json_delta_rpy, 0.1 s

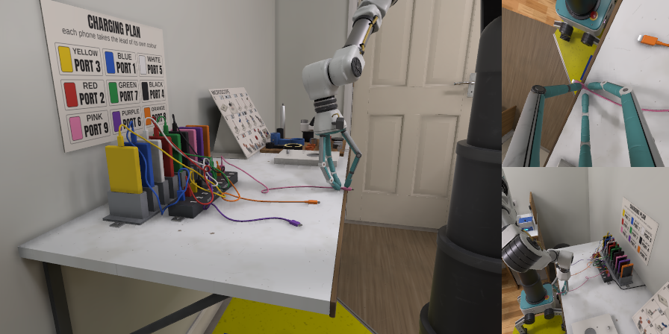R 244 -319 14, -22 2 -97, 97 -10 -22, 16, tips 0 -15 199, 12 6 200, -13 8 200. Base. Camera 214 562 286, 30 -92 -25, -95 -30 -2

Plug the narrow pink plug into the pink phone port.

{"arm": {"position": {"x": -1.5, "y": 0.7, "z": -0.1}, "rotation": {"roll": 0.1, "pitch": -0.8, "yaw": 1.3}, "grip": 0.11, "thumb": {"thumb_x": 0.0, "thumb_y": -2.0, "thumb_z": 1.3}}}
